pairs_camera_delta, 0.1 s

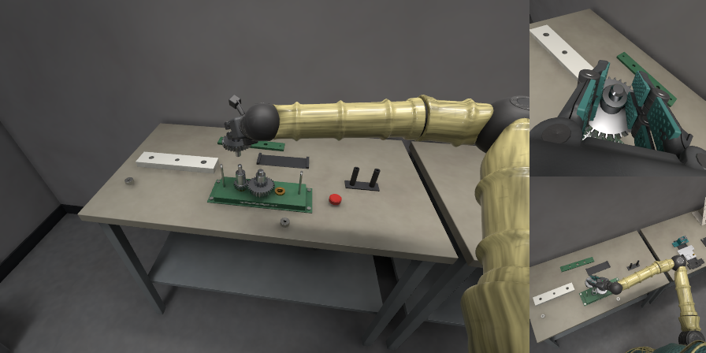R -88 -146 798, -36 -11 93, 91 -27 32, 32. Base. Head -14 40. Camera 650, 0 -76 -65

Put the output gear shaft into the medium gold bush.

position x=+51 y=+5 z=-23 rotation rx=+0.4 ry=+1.1 rz=+0.9 grip=-32 | base forward=+0 left=+0 turn_left=+0.0 | head pan=+0.1 tilt=+0.0
